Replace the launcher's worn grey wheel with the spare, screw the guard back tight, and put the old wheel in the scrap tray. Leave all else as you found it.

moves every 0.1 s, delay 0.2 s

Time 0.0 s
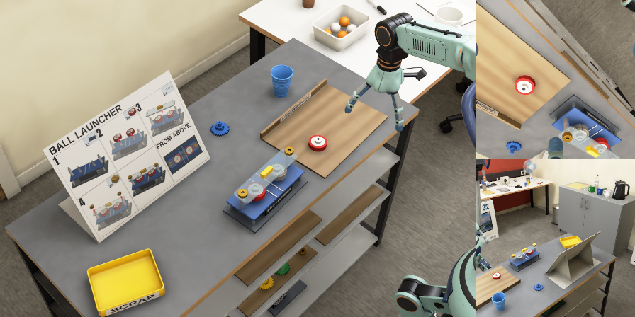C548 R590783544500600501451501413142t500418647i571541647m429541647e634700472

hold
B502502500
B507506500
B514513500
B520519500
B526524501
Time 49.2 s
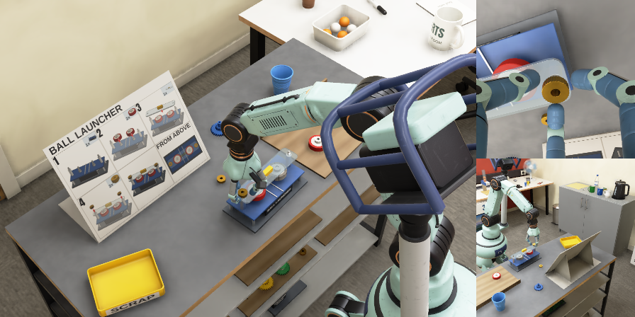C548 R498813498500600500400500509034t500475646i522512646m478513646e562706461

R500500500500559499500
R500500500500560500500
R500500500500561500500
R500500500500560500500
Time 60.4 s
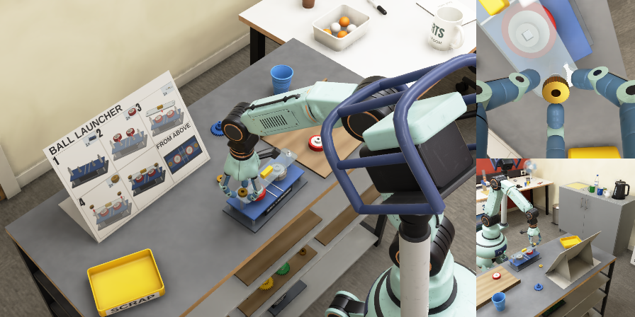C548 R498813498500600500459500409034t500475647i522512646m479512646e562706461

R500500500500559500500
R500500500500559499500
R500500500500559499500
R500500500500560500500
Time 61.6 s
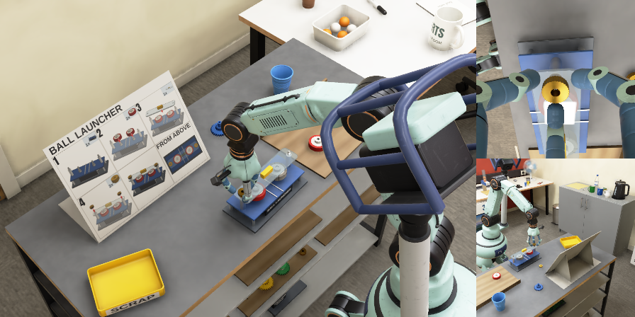C548 R498813498500600500496500600034t500475647i522512646m479512646e562706461

R500500500501559500500
R500500500501560500500t500505500i496498500m504498500
R500500500500560500500
R500500500500555499500t500505500i496498500m504498500
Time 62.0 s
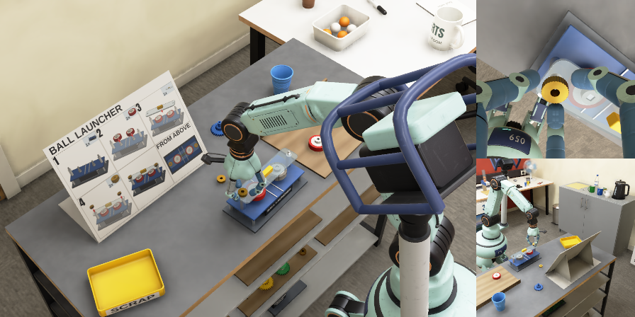C548 R498813498500600500576500565032t500476647i521512646m479512646e562706461

R500500500500535499500t500504500i496498500m504498500
R500500500500512500500t500503499i497498499m503498499
Rt500508496i490494495m510494495
R500500500500495500500t500511494i486492492m513491492
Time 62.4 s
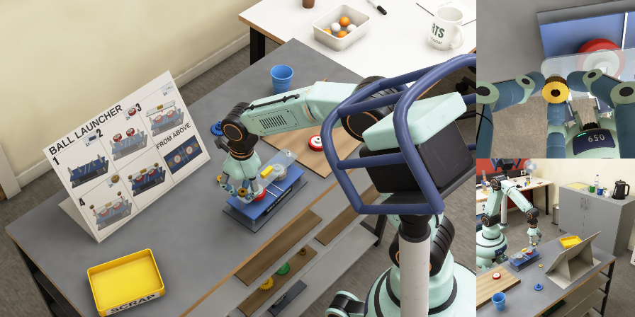C548 R498813498500600500598500518024t500480647i518510647m483511647e562706461

R500500500500474500500
R500499500500453501500
R500499500500442501500t500511495m513493493
R500499500500441500500t500512494i487491492m516492491
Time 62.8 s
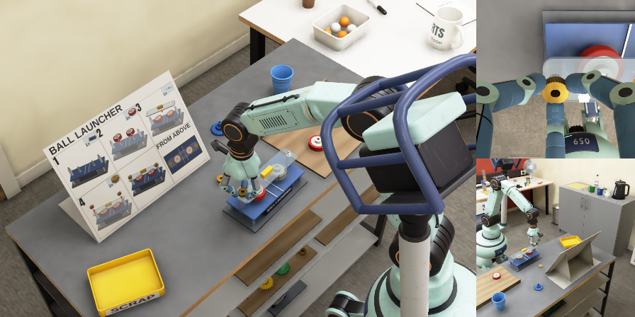C548 R498813498500600500586500552021t500481646i515510645m484509646e562706461

R500499500500440500500t500514493i485489491m517491490
R500499500500439501500i484489490m518491489
R501499500500440501500
R500499500500440500500t500514493m518491490
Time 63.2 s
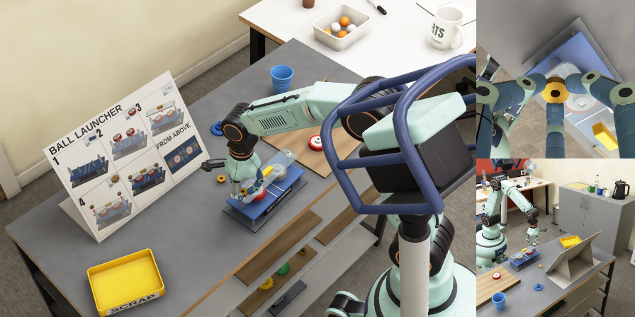C548 R498813498500600500514500599021t500482646i515510645m484509645e562706461

R500499500500440500500
R500498500499440500500
R500498500499440500500
R500499500500441501500
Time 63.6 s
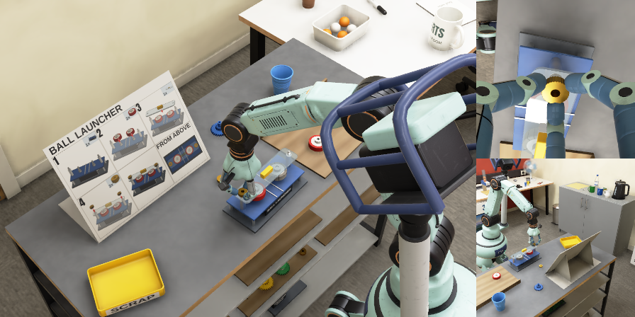C548 R498813498500600500431500573021t500482646i516509645m484509645e562706461

R501498500500440501500
R500498500500441500500
R500498500500440500500
R500498500500440501500
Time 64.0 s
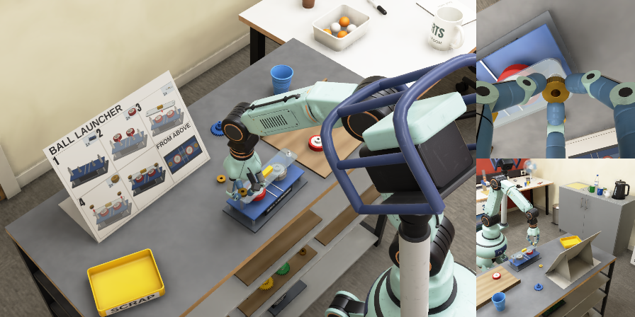C548 R498813498500600500400500504021t500482646i516510645m484509645e562706461

R500498500500440501500
R500498500500440500500
R500498500500440500500
R500498500500441500500
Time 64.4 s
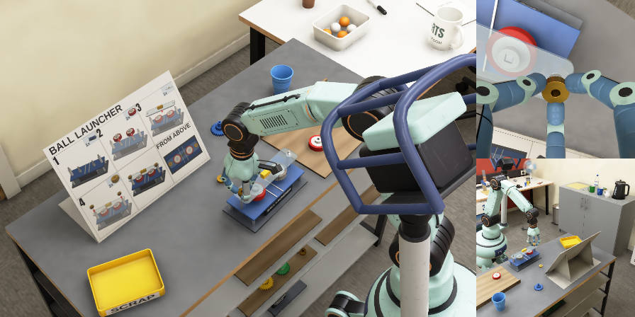C548 R498813498500600500434500425021t500482646i516509645m484509645e562706461

R500498500500440501500
R500498500500441501500
R500498500500440501500
R500498500500445500500i484488490
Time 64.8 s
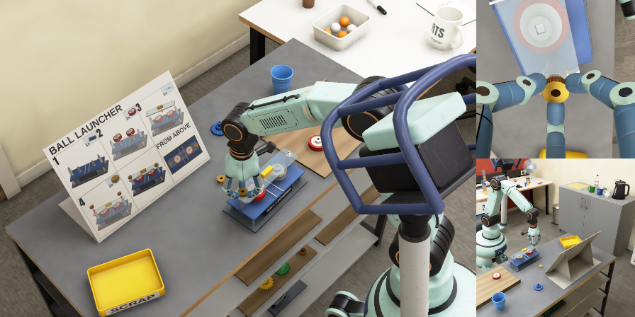C548 R498813498500600500518500402021t500482646i516509645m484509645e562706461

R500498500500465500500
R501499500500488500500
Rt500512495i487491493m514491492
R500500500t500509496i490493494m511493494
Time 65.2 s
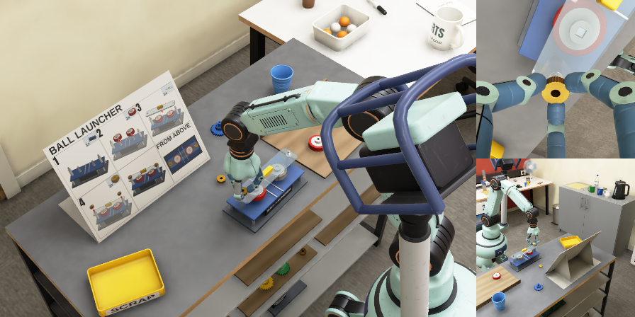C548 R498812498500600500573500432021t500482646i516509645m485510645e562706461

R500499500
R499490499
R497483496500501500500t500510496
R491487488500508500500
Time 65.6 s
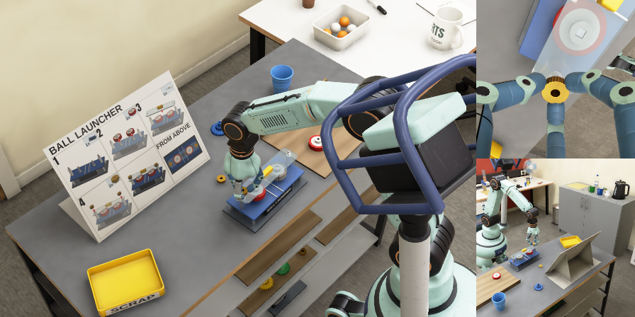C548 R498811498500600500573500432021t500481646i516509645m484509645e563706461

R484496480500518500500
R481502477500530500500
R481506477500539500500t500512495i487492494m513492493
R482509478500545500500t500514493i485491492m515490491
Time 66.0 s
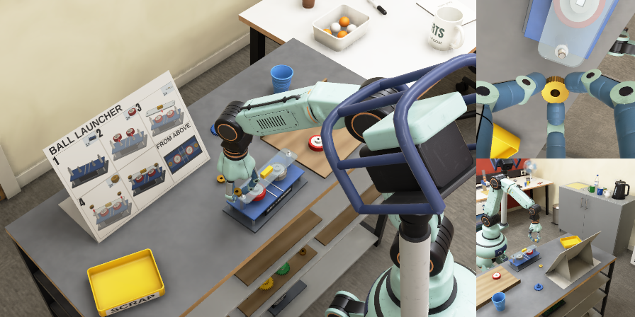C548 R493807492500600500559500419021t500481646i516509645m484509645e563705459

R483513479499547500500t500515493i483490491m517489490
R486519481499547500500
R488523484500547500500
R490525488500546500500i484489491
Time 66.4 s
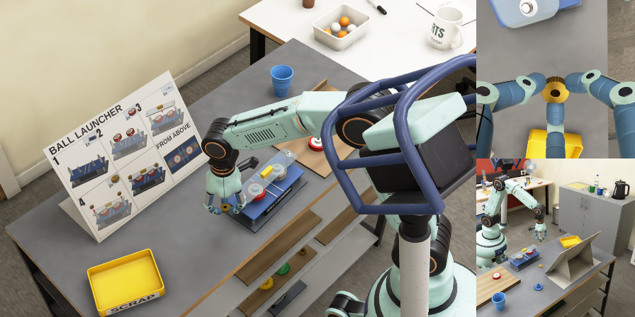C548 R486812482500600500497500400021t500481646i516509645m484509645e558707458

R493526491500546500500
R495528494500545500500
R497529496500542500500
R498530497500533500500
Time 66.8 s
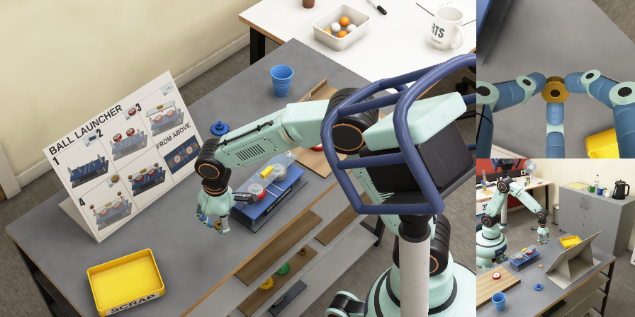C548 R482825477500600500427500431020t500481646i516509645m484509645e549712458

R499528499500522500500
R500524500500511500500
R500516500500503501500t500511495i488492494m513492493
R500508499500501501500t500504498i496497498m505497498
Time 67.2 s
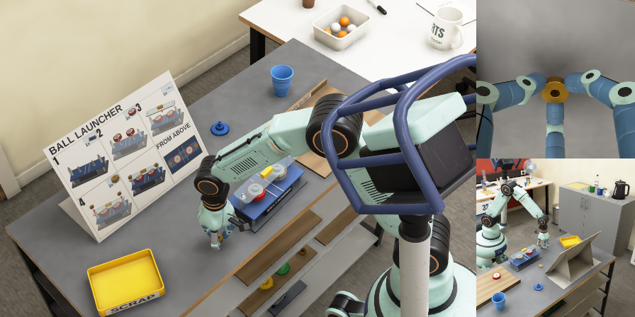C548 R481837476501600500408501461020t500481646i516509645m484509645e543717460

Rt500499500i501500500m499500500
R500500500t500497500i503501500m497502500
Rt500495500i504502500m496502500
Rt500493500i506504500m493504500
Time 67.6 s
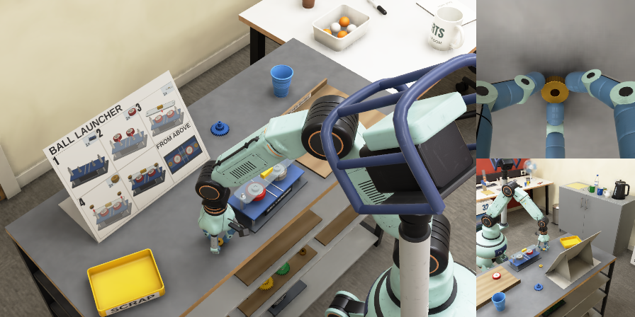C548 R481839476500600500408500462024t500479646i517510646m483509646e542718460

Rm495503500
Rm497502501
R500493500t500498500i503502501m498502501
R501479500
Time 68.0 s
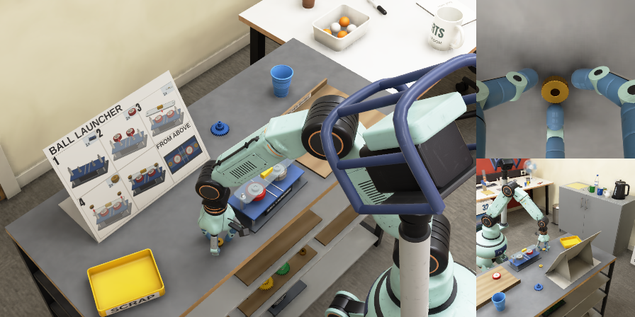C548 R481839476500600500408500462038t500472646i523513646m477513646e542718460

R503464503500503500500m499501500
R506454508500508500500
R512452516500516499500
R519457525500524499500
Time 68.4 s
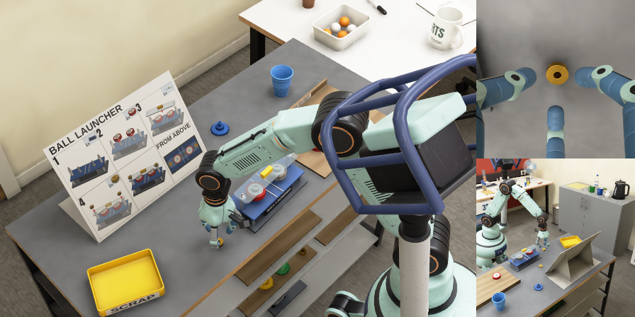C548 R482828477499600500406499465041t500471646i525514647m475514647e547714459

R526465533500529500500
R530475538500530500500
R532483541500531499500
R533489542500530499500
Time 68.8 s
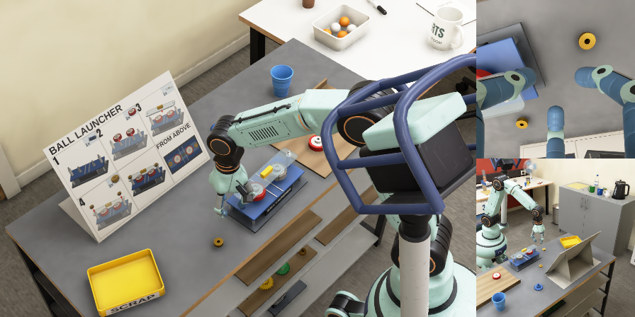C548 R493810491499600500400499507042t500471646i525514647m475514646e562706459

R533494541500530499500
R532497539500529499500
R528499535500526499500
R522500529501519499500
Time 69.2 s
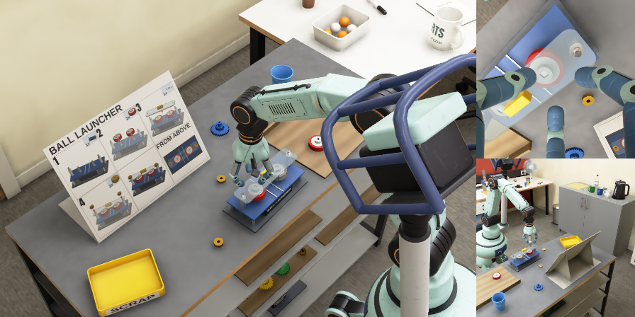C548 R506806509499600499413500550042t500471646i525514647m475514646e567704461

R514501519501511499500
R506500508501505500500
hold
R500500499
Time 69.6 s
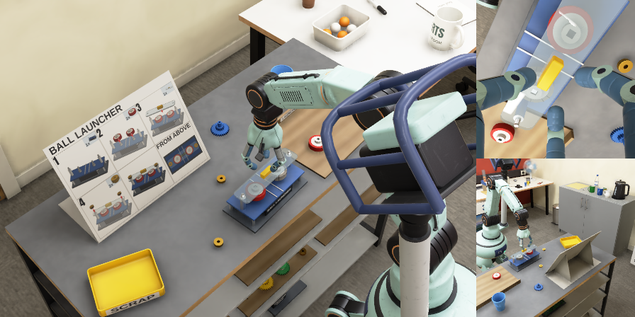C548 R513806518500600500425500566042t500471646i525514647m475514646e568704463

hold
R500505500
R500514500
R500519500500500499500
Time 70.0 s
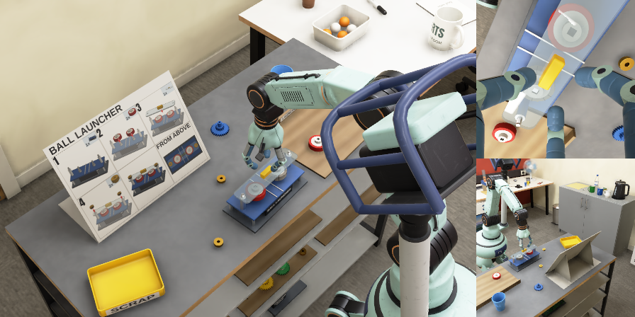C548 R513807517500600500425500566042t500471646i525514647m475514646e568704463

R501517499
R501511499t500511500i489494500m510494500
hold
R500501500t500506500i495497499m504497500
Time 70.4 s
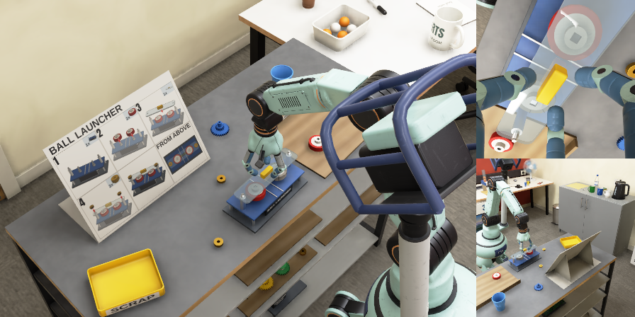C548 R513814517501600500425500566041t500471646i525514647m475514647e566706465

Rt500505498i493496497m507496497
Rt500510496i486492493m514492493
Rt500516493i480488489m520488489
Rt500516492i485489490m515490491
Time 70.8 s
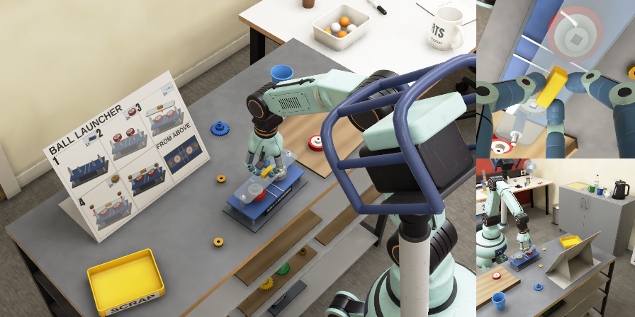C548 R513814517500600500425500566019t500481646i515509646m485509645e565706466

R500494500i489490492
R500483500i489490492m510491492
R490477497t500515493
R473480491
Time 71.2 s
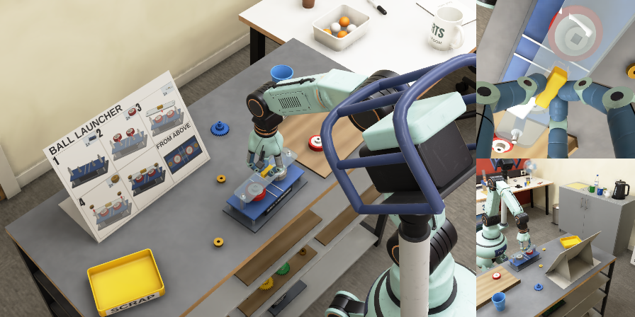C548 R513812517500600500425500566009t500483646i506507643m493507643e566706465

R458488486
R451496483
R449502482
R450505482500499501500
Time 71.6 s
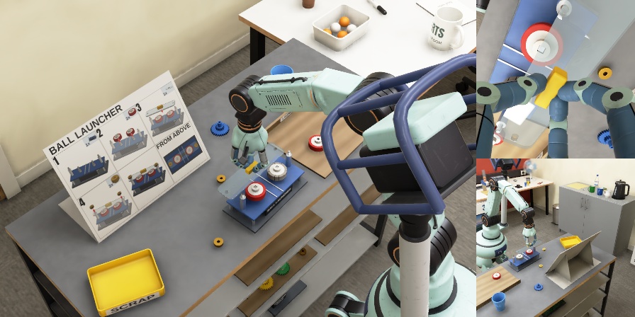C548 R500805513501600500425500566008t500483646i506507643m494507642e564706464

R449509482
R450514483
R452520484499499500500
R456527485
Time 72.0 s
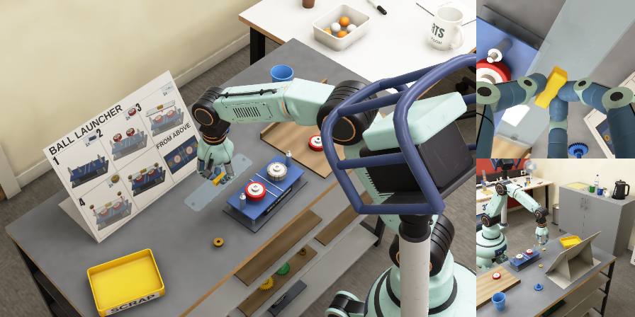C548 R476809504501600500424500565008t500483646i506507643m494507642e548716467

R463534487500499501500
R471541490
R481542494
R490538497
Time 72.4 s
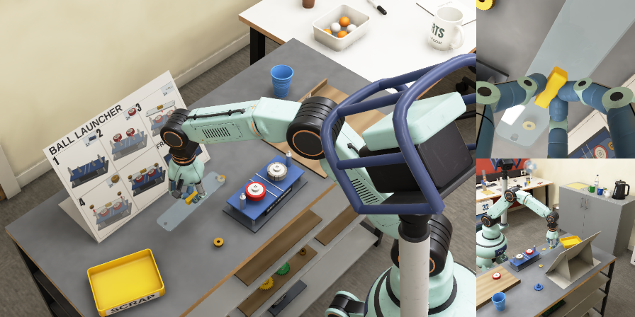C548 R460823498501600500423501564008t500483646i506507643m494507642e533728468

R497531499
R500523500
R500514500t500508497i495495497m505495497
Rt500501500i499500500m501500500
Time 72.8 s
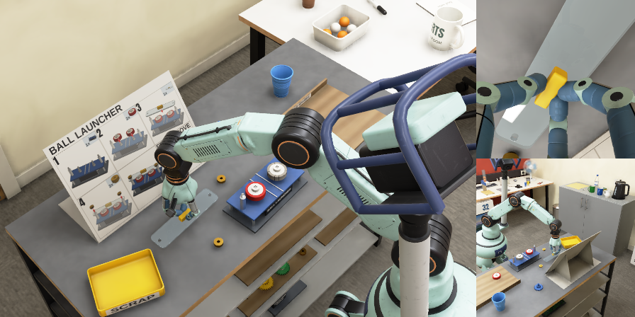C548 R457836497501600500423501564008t500483646i506507643m494507642e528735469

Rt500498500i502501500m498501500
Rt500496500i504501500m496501500
Rt500489500i513505501m488505501
Rt500488500i517506502m485506502
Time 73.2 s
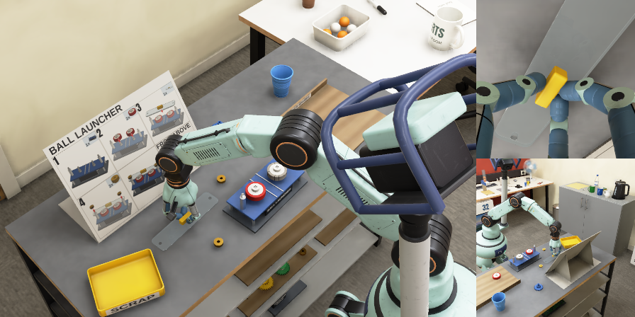C548 R457838497500600500423500564013t500480646i508509643m492509643e528735469

Rt500494500i513505503m488505503
Rm493502502
R500498500t500495500i508504501m491504501
R500488500t500487500i514507500m486507501
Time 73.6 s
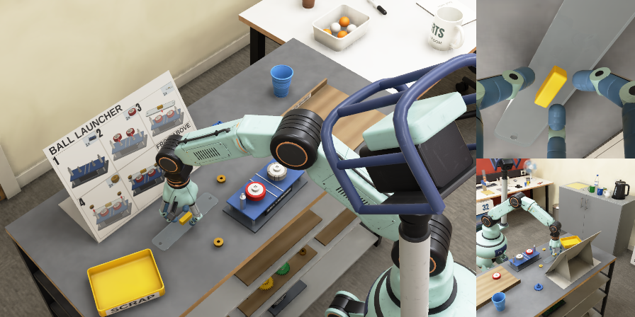C548 R457838497500600500423500564039t500470646i523514646m478514645e528735469

R502475501
R507464503500499500500i508504500m492504500
R514457506500497500500m496502500
R524461510500494500500
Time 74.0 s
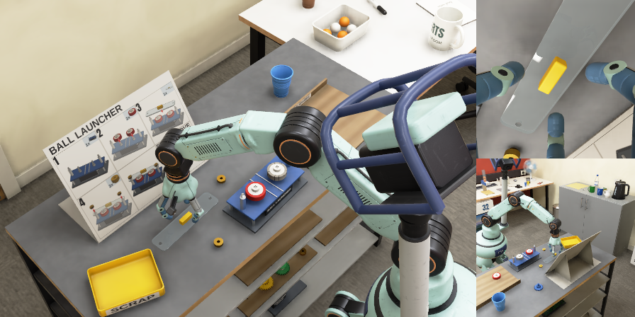C548 R457831497500600500423500564066t500458646i535521646m465520647e530733469

R534468515500492500500
R541478518500491499500
R544484519500490499500
R546491519500489499500
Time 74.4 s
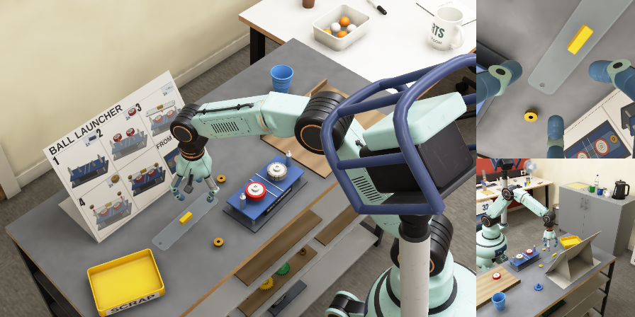C548 R472814504500600500416500555069t500457646i537521646m463522647e544719468

R547495520500489499500
R547498520500490500500
R547499520500490499500
R547501520500489499500
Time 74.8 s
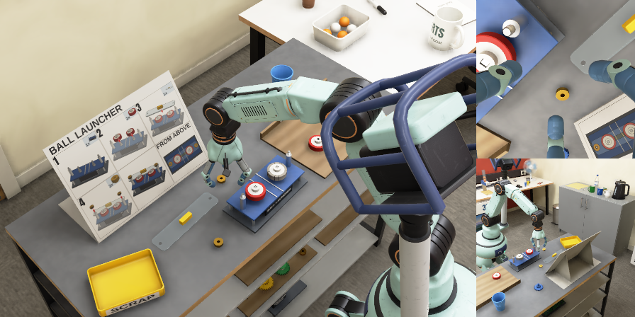C548 R489811511500600500409500542069t500457646i537521646m463522647e553713468

R547502520500489499500
R544503518500490499500
R539504517500491499500
R531507513500493500500
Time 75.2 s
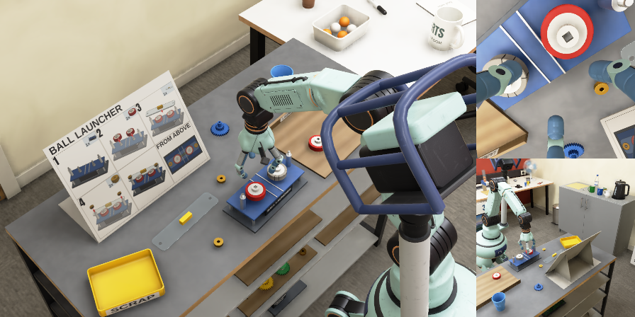C548 R512812521500600500403500526069t500457646i537521646m463522647e564707467

R523509509500496500500
R512507505
hold
hold
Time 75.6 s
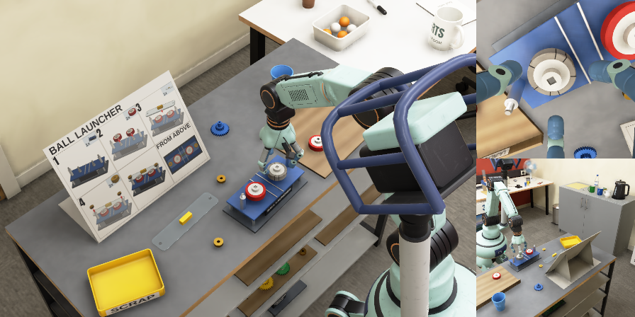C548 R522815525499600500402499519069t500457646i537521646m463522647e567706468

hold
R500511500
R500521500500500499500
R500521500
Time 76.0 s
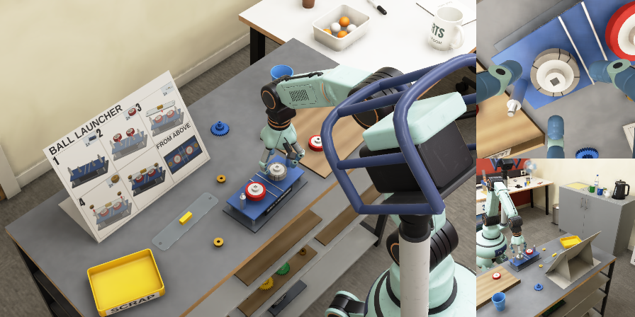C548 R522816525500600500402500519069t500457646i537521646m463522647e567706468

R500515500t500506500i495497500m505497500
R500508500t500501500i498499500m502499500
R500503500t500507499i491495498m509495498
Rt500505500i496498500m504497500
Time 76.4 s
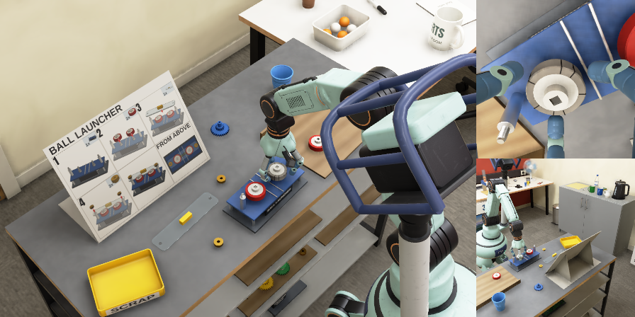C548 R522824525501600500402501519063t500460646i534520646m465520647e564709472

Ri497498500m504498500
Rt500504501i502501501m503498501
Rt500502500i500500501m501499500
R500498500t500506498i492495498m508495498
R500488500t500512496i483490494m516491494
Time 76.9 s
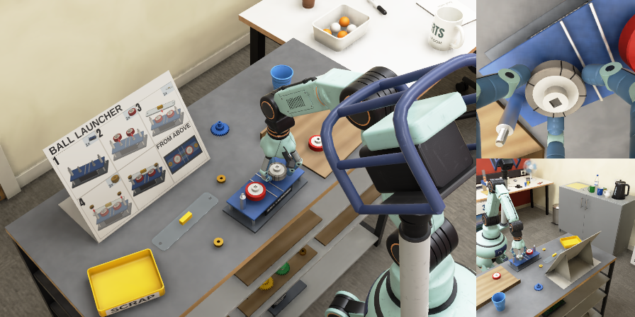C548 R522824525501600500402501519054t500466647i531518646m470517647e564709472

R499476501t500515494i479488491m521488491
R496464505t500515495i481489493
R490460511
R480473524m519489492
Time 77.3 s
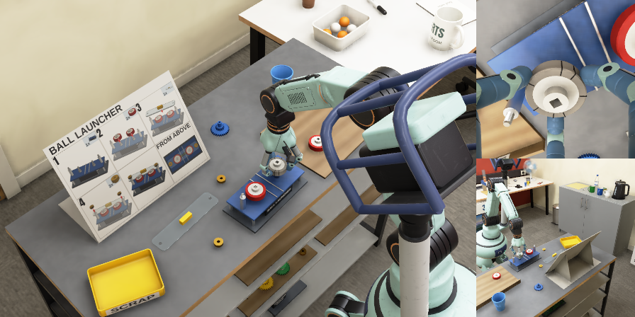C548 R522817526501600500402501519050t500468646i529516646m472516646e565707470

R471492535i481490493
R466505541500501500500
R466514540
R469524536
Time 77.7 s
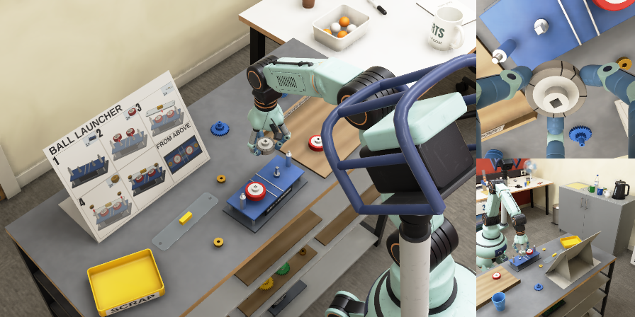C548 R510808539501600499402501520050t500468646i529517646m472516646e560713477

R473532532
R479541524
R486546516
R493542508
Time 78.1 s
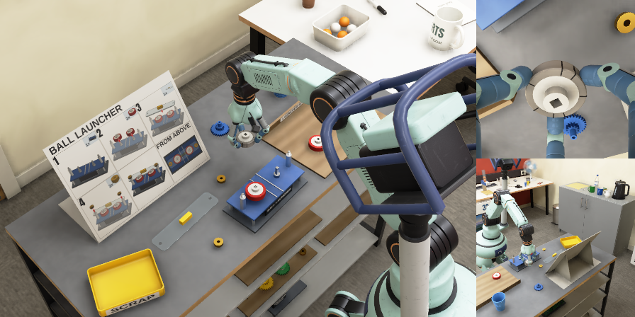C548 R499819552501600499402501520050t500468646i529517646m471516646e551725488

R498536503
R500527501
R500519500t500511497i485492495m515492495
R500510500t500504499i495497499m505497499
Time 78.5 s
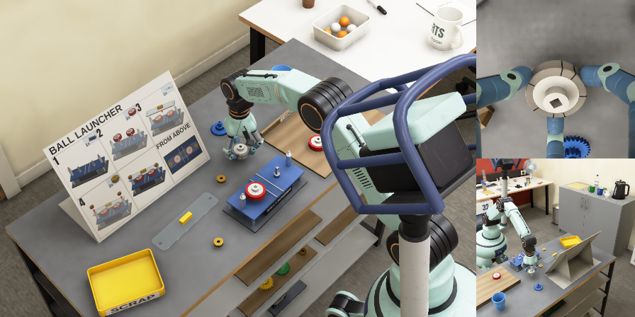C548 R496836555501600500402501520050t500468646i529517646m471516646e545735495

Rt500499500i501501500m499500500
Rt500497500i503502500m497502500
Rt500495500i504502500m496502500
Rt500493500i505503500m495503500
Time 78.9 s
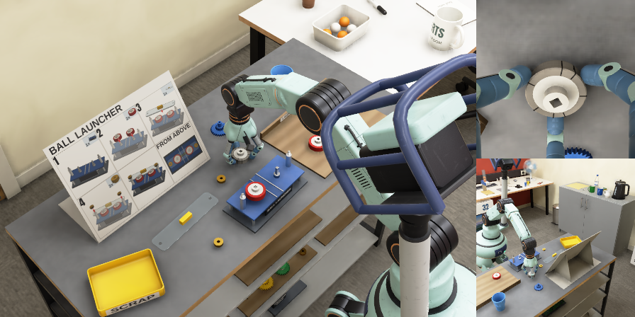C548 R496839555500600500402500520053t500466646i530518646m470517646e545737496

Rt500495500
R500498500t500494500i505503500m495503500
R500486500t500494500i505503500m495503500
R503474500500501500500
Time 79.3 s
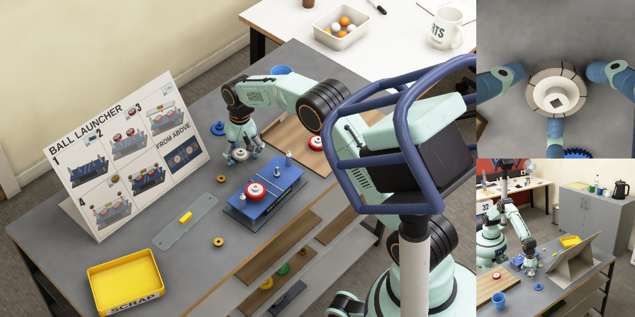C548 R496839555500600500402500520065t500459646i535520646m465520646e545737496

R518470502500502500500
R534472505500504500500
R545481507500508500500
R550489508500511500500
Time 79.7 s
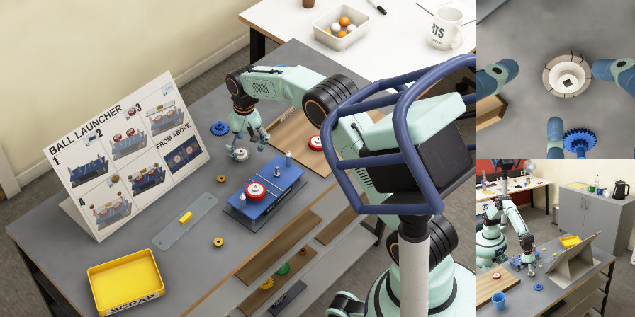C548 R501829556500600500402500522075t500454646i539523646m461522646e548732493

R552494508500512499500
R553497508500512499500
R553499508500512499500
R553500508499512500500
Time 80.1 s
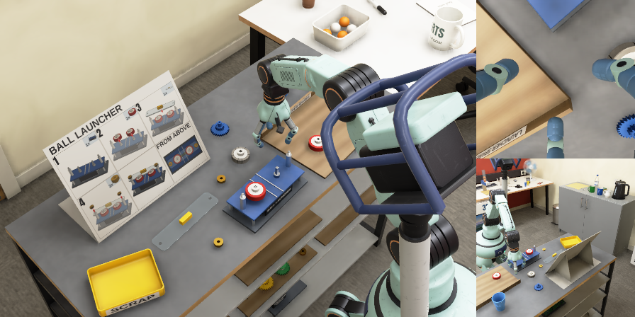C548 R526824560500600501408500539075t500454646i539523646m461522646e560721491

R549501507500512500500
R546502507500512499500
R537504505500509499500
R529505505500506499500
